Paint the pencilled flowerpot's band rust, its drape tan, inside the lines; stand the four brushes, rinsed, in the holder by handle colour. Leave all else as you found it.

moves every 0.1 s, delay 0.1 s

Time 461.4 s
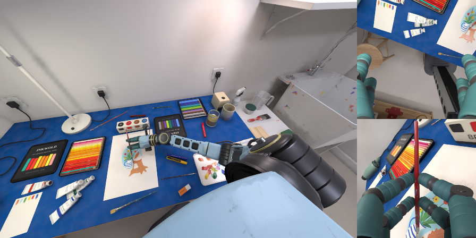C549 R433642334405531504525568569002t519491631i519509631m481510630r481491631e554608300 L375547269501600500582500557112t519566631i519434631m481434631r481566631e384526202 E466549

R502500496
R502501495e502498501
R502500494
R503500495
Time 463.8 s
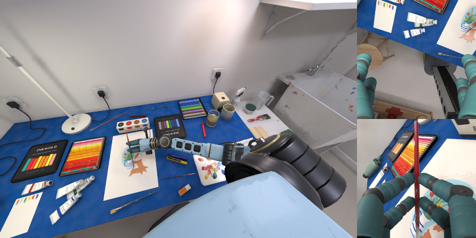C549 R435643329405531504525568569002t519491631i519509631m481510630r481491631e557608299 L375547269501600500582500557112t519566631i519434631m481434631r481566631e384526202 E466549

R503500496
R503499495
R503499495
R502498496
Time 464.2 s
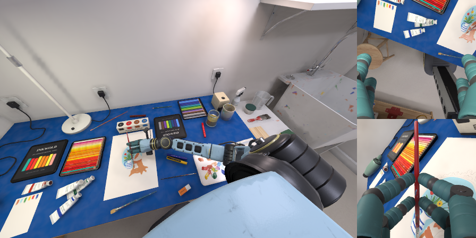C549 R436643328405531504526568569002t519491631i519509631m481510630r481491631e558608299 L375547269501600500582500557112t519566631i519434631m481434631r481566631e384526202 E466549

hold
hold
hold
R501500499
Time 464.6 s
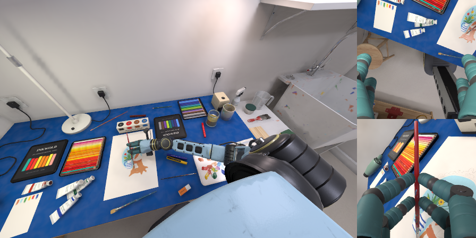C549 R436643328405531504525568569002t519491631i519509631m481510630r481491631e558608299 L375547269501600500582500557112t519566631i519434631m481434631r481566631e384526202 E466549

R501500498
R502500498
R503499497
hold
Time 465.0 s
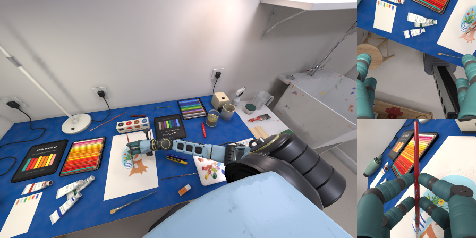C549 R436643327405531504525568569002t519491631i519509631m481510630r481491631e559608299 L375547269501600500582500557112t519566631i519434631m481434631r481566631e384526202 E466549

hold
hold
hold
R500499499
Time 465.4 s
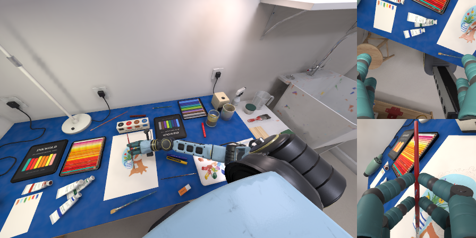C549 R436643327405531504525568569002t519491631i519509631m481510630r481491631e559608299 L375547269501600500582500557112t519566631i519434631m481434631r481566631e384526202 E466549

R500498498
R500497498
R501496498
R504497497
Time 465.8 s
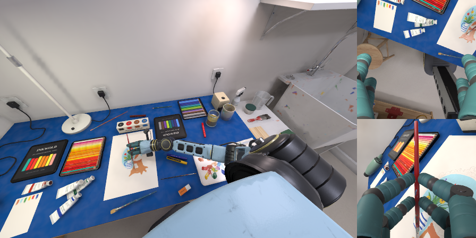C549 R436642326405531504525568569002t519491631i519509631m481510630r481491631e559608298 L375547269501600500582500557112t519566631i519434631m481434631r481566631e384526202 E466549

R507498496
R507500497
R505501499
R503502500
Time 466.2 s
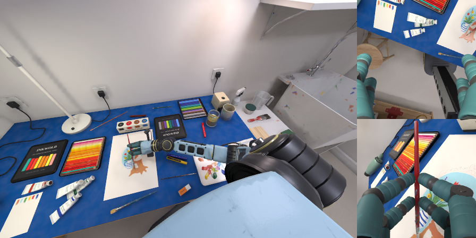C549 R438642326405531504526568569002t519491631i519509631m481510630r481491631e561608298 L375547269501600500582500557112t519566631i519434631m481434631r481566631e384526202 E466549

R503503501
hold
hold
hold
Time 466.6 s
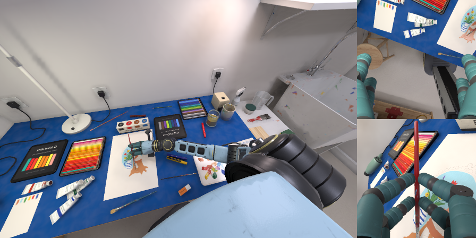C549 R438643326405531504525568569002t519491631i519509631m481510630r481491631e561608298 L375547269501600500582500557112t519566631i519434631m481434631r481566631e384526202 E466549

hold
hold
R502499500
R503499499
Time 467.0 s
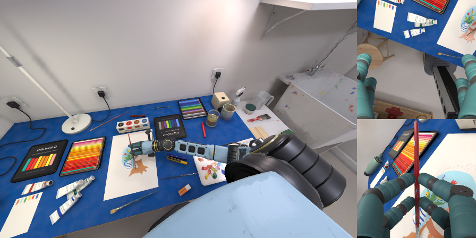C549 R438643326405531504525568569002t519491631i519509631m481510630r481491631e561608298 L375547269501600500582500557112t519566631i519434631m481434631r481566631e384526202 E466549

R504499499
R504499499
hold
hold
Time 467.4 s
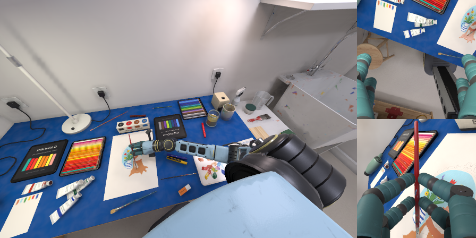C549 R439643326405531504525568569002t519491631i519509631m481510630r481491631e562608298 L375547269501600500582500557112t519566631i519434631m481434631r481566631e384526202 E466549

hold
R501499499
R501497499
R501496499
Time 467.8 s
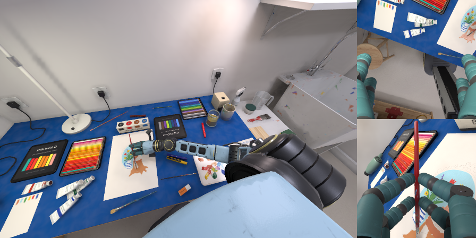C549 R439643326405531504525568569002t519491631i519509631m481510630r481491631e562608298 L375547269501600500582500557112t519566631i519434631m481434631r481566631e384526202 E466549

R501496498
R500497494
R499499489
R499500490
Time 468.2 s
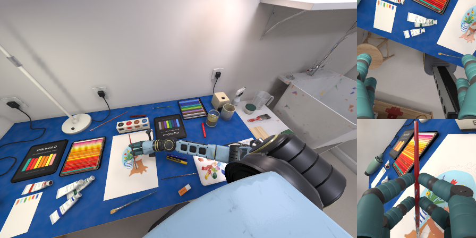C549 R439642325405531504526568569002t519491631i519509631m481510630r481491631e562608298 L375547270501600500582500557112t519566631i519434631m481434631r481566631e384526202 E466549

R501501494
R503502498
R504502500
hold
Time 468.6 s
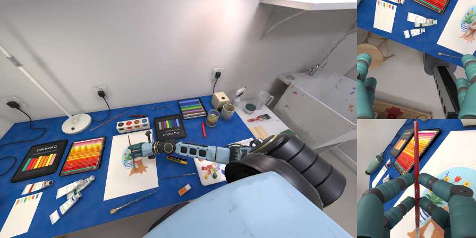C549 R439642323405531504525568569002t519491631i519509631m481510630r481491631e563608297 L375547270501600500582500557112t519566631i519434631m481434631r481566631e384526202 E466549

hold
hold
hold
R502499501
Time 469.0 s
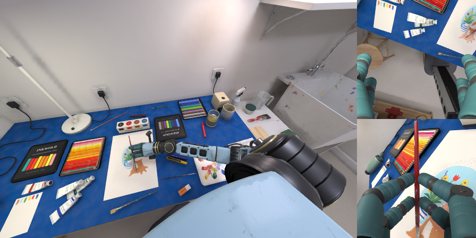C549 R440643323405531504525568569002t519491631i519509631m481510630r481491631e563608297 L375547269501600500582500557112t519566631i519434631m481434631r481566631e384526202 E466549

R504499501
R505499501
R506500500
R505500501
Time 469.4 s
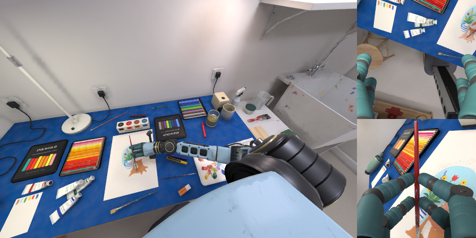C549 R441643324405531504526568569002t519491631i519509631m481510630r481491631e564607297 L375547270501600500582500557112t519566631i519434631m481434631r481566631e384526202 E466549

R505500501
R504499501
hold
hold
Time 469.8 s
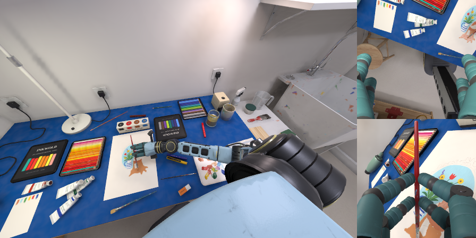C549 R442643324405531504525568569002t519491631i519509631m481510630r481491631e565607297 L375547270501600500582500557112t519566631i519434631m481434631r481566631e384526202 E466549

hold
hold
R500498499
R500497498
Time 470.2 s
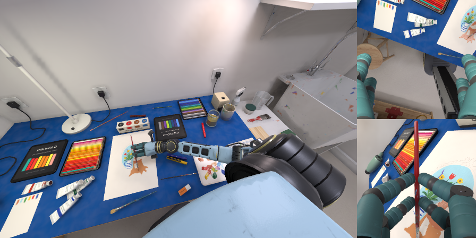C549 R442643324405531504525568569002t519491631i519509631m481510630r481491631e565607297 L375547269501600500582500557112t519566631i519434631m481434631r481566631e384526202 E466549

R500496498
R500495498
R503494500501500500500
R506492501502501501500
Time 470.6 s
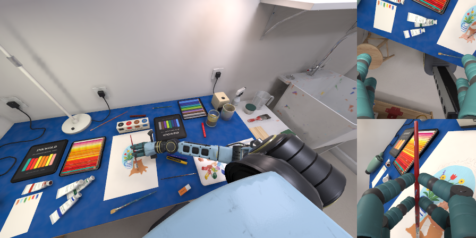C549 R442642324405531504525568569002t519491631i519509631m481510630r481491631e565607297 L375547269501600500582500557112t519566631i519434631m481434631r481566631e384526202 E466549

R512487503503501501500
R516481505504502502500
R520476508504502502500
R523473510505503502500
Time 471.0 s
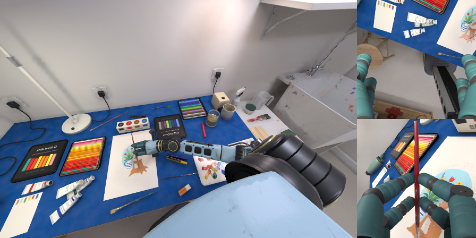C549 R446637325405530507526566571002t519491631i519509631m481510630r481491631e570605297 L375547269501600500582500557112t519566631i519434631m481434631r481566631e384526202 E466549

R526474510506503502500
R528476511506504502500
R528480511506504502500
R527482511506505502500
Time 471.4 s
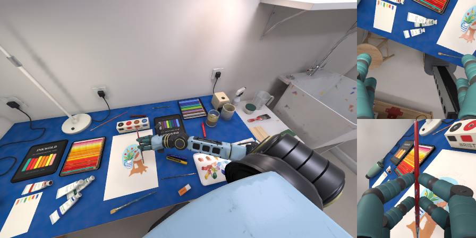C549 R454629329405528512528561574002t519491631i519509631m481510630r481491631e579602296 L375547269501600500582500557112t519566631i519434631m481434631r481566631e384526202 E466549

R526484511506506502500
R524485512506506501500
R524486511506507501500
R524487510506507501500
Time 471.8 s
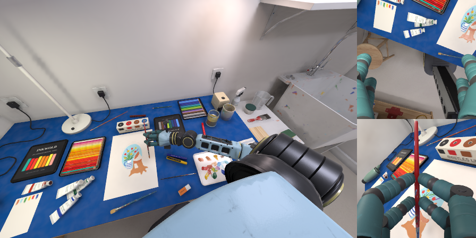C549 R463624333405525520532557576002t519491631i519509631m481510630r481491631e586599292 L375547269501600500582500557112t519566631i519434631m481434631r481566631e384526202 E466549

R524487509506508501500
R524488510506508501500
R524489511506508501500
R525489512507509501500
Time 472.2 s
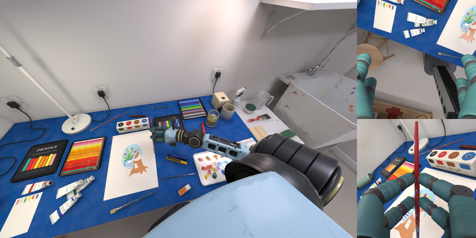C549 R471619337407523530538552577002t519491631i519509631m481510630r481491631e590598285 L375547270501600500582500557112t519566631i519434631m481434631r481566631e384526202 E466549

R525488511506509500500
R525488510506509500500
R525488509506510500500
R525489509506510500500
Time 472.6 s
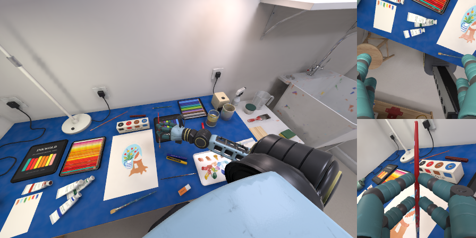C549 R479615341411520540545547576002t519491631i519509631m481510630r481491631e593598276 L375547270501600500582500557112t519566631i519434631m481434631r481566631e384526202 E466549

R524490510506511499500
R524491511506510499500
R525492512506511499500
R526492513506511499500
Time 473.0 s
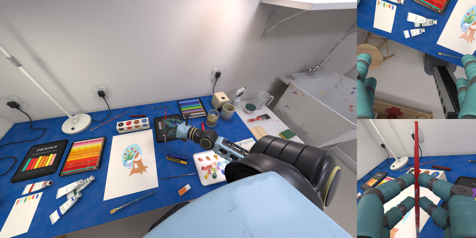C549 R487612345416518552554541573002t519491631i519509631m481510630r481491631e592599267 L374547270501600500582500557112t519566631i519434631m481434631r481566631e384526202 E466549

R527492512506511499500
R526493512506511499500
R526494511506511499500
R526495512505511498500
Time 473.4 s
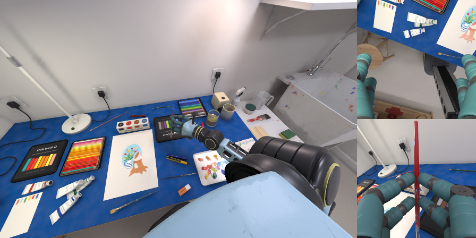C549 R496610350424515563563535569002t519491631i519509631m481510630r481491631e591600259 L375547270501600500582500557112t519566631i519434631m481434631r481566631e384526202 E466549

R526494512505511498500
R526494513505511498500
R525494513505511498500
R525495513505511497500
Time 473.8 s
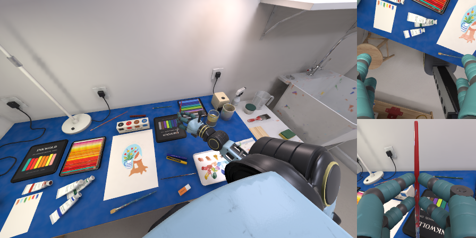C549 R504608354432513572572530562002t519491631i519509631m481510630r481491631e588601253 L374547270501600500582500557112t519566631i519434631m481434631r481566631e384526202 E466549

R526496514505511497500
R527496515505510497500
R527496515505510497500
R528496514505510497500
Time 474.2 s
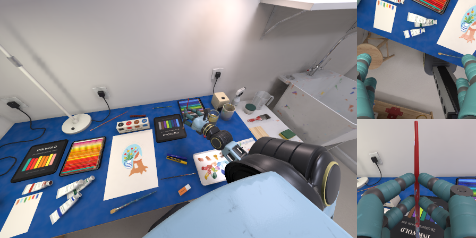C549 R513606359442511580580524555002t519491631i519509631m481510630r481491631e584602249 L374547270501600500582500557112t519566631i519434631m481434631r481566631e384526202 E466549

R529497514505511497500
R531497514504511497500
R531497515504511497500
R531497516504510497500
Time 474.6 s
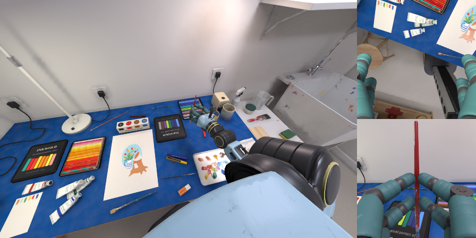C549 R523605365452509587587518546002t519491631i519509631m481510630r481491631e580604246 L374547270500600500582500557112t519566631i519434631m481434631r481566631e384526202 E466549

R531497517504510497500
R531498517504510497500
R531498517504511496500e487508503
R531498517504511496500
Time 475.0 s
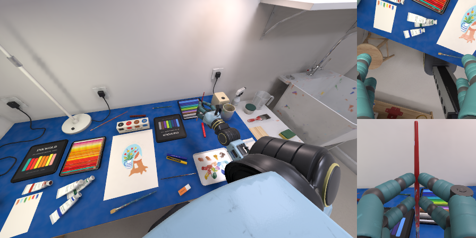C549 R533604371462506592592513537002t519491631i519509631m481510630r481491631e577606247 L375547270500600500582500557112t519566631i519434631m481434631r481566631e384526202 E466549

R531499518503511496500
R531499517503511496500
R530499517503511496500
R530499516503511496500
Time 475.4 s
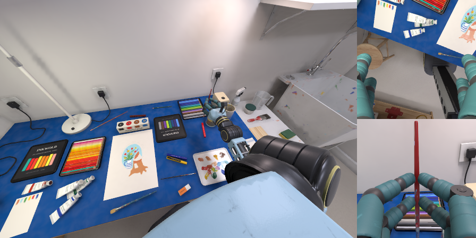C549 R544604377474504596596507526002t519491631i519509631m481510630r481491631e573608249 L375547270500600500582500557112t519566631i519434631m481434631r481566631e384526202 E466549

R529499517503511497500
R528499517502510497500
R524499515502509497500
R520500513501507498500
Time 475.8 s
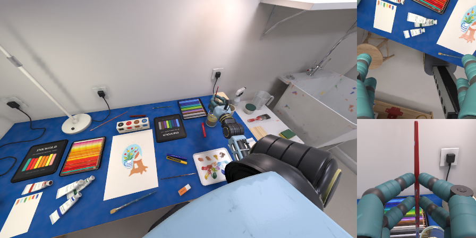C549 R553604383485502599599503515002t519491631i519509631m481510630r481491631e568611253 L374547270500600500582500557112t519566631i519434631m481434631r481566631e384526202 E466549

R515500509501505498500
R510500505
R506499502
R503499500500501500500
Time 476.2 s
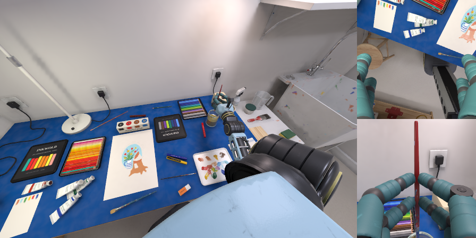C549 R558604386491501600600500509002t519491631i519509631m481510630r481491631e567612255 L375547270500600500582500557112t519566631i519434631m481434631r481566631e384526202 E466549

hold
hold
hold
R500503500
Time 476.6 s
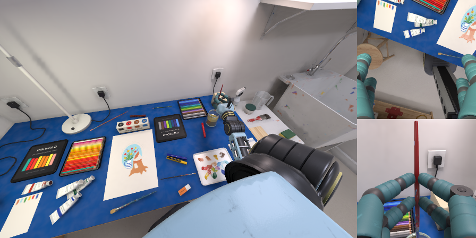C549 R558604386491501600600501509002t519491631i519509631m481510630r481491631e566612255 L374547270500600500582500557112t519566631i519434631m481434631r481566631e384526202 E466549

R500506500
R500512500
R500517500
R500523500
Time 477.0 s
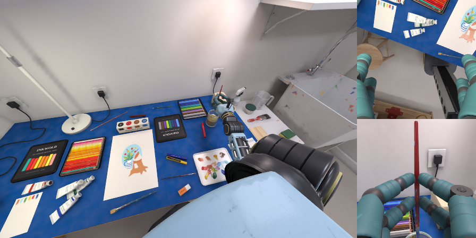C549 R558606386491501600600501509002t519491631i519509631m481510630r481491631e566612255 L375547270500600500582500557112t519566631i519434631m481434631r481566631e384526202 E466549

R501528499
R502530500
R503530501
R503527502
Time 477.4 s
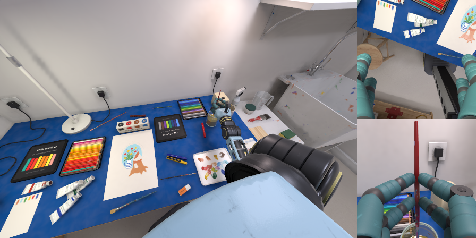C549 R558615387491501600600500509002t519491631i519509631m481510630r481491631e567612256 L375547270500600500582500557112t519566631i519434631m481434631r481566631e384526202 E466549

R503526501
R502522500
R502518500
R500513500
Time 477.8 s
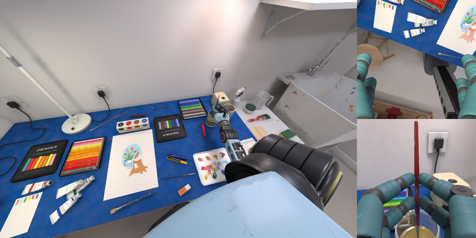C549 R559624387491501600600501509002t519491631i519509631m481510630r481491631e568612257 L375547270500600500582500557112t519566631i519434631m481434631r481566631e384526202 E466549

R499508500
R498504500
R497501500
R496500498
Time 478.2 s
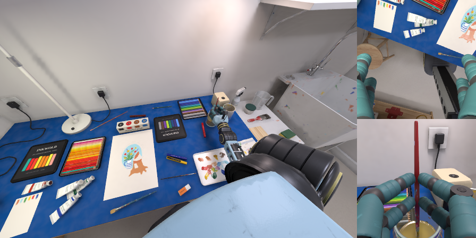C549 R559627387491501600600501509002t519491631i519509631m481510630r481491631e568612258 L375547270500600500582500557112t519566631i519434631m481434631r481566631e384526202 E466549

R496500495
R499500491
R504501489
R509500492
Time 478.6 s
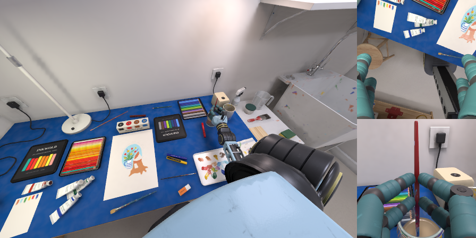C549 R557627386491501600600501509002t519491631i519509631m481510630r481491631e567612256 L375547270500600500582500557112t519566631i519434631m481434631r481566631e384526202 E466549

R513500497
R512500504
R510500508
R505500511
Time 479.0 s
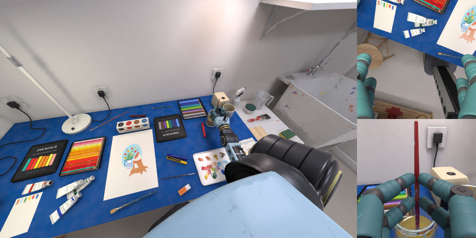C549 R561627385491501600600501509002t519491631i519509631m481510630r481491631e571611256 L375547270500600500582500557112t519566631i519434631m481434631r481566631e384526202 E466549

R501499512
R495499511
R491498509
R488499504
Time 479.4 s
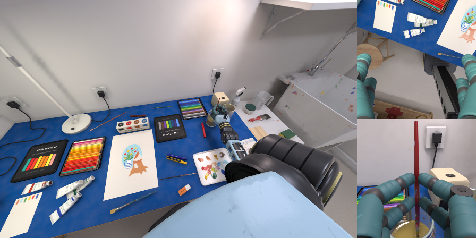C549 R561627389491501600600501509002t519491631i519509631m481510630r481491631e570612260 L375547270500600500582500557112t519566631i519434631m481434631r481566631e384526202 E466549

R488499500
R490499495
R492499491
R496499488
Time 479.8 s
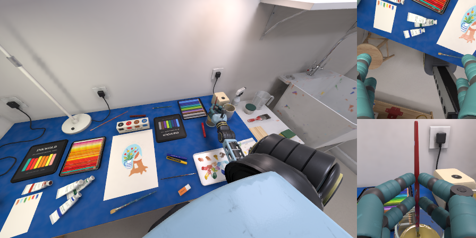C549 R557627389491501600600501509002t519491631i519509631m481510630r481491631e566613259 L375547270500600500582500557112t519566631i519434631m481434631r481566631e384526202 E466549

R500499487
R506500487
R510500489
R513500494
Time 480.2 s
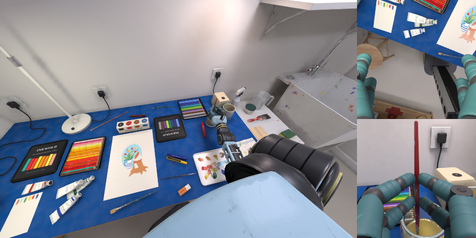C549 R557627385491501600600501509002t519491631i519509631m481510630r481491631e567612255 L375547270500600500582500557112t519566631i519434631m481434631r481566631e384526202 E466549

R514499499
R513499504
R511499508
R505500511
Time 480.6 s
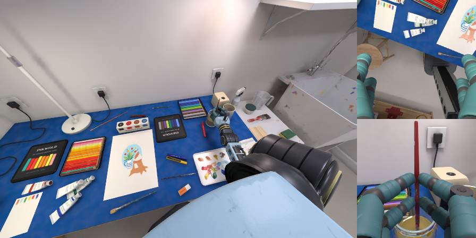C549 R561627385491501600600500509002t519491631i519509631m481510630r481491631e571611256 L375547270500600500582500557112t519566631i519434631m481434631r481566631e384526202 E466549

R500499513
R494500511
R490499509
R487499504
